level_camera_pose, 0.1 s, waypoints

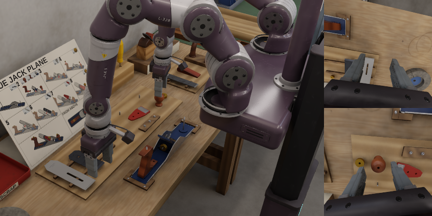R 41 900 1351, 0 100 0, -27 0 -96, 58. L -131 819 832, 0 100 0, -51 0 -86, 58. Base. Camera 1836, 3 59 81, 100 -5 0
R510725588500600500473500404058 L467705458500600500449500414058 B500500500

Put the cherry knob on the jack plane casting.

B500501500
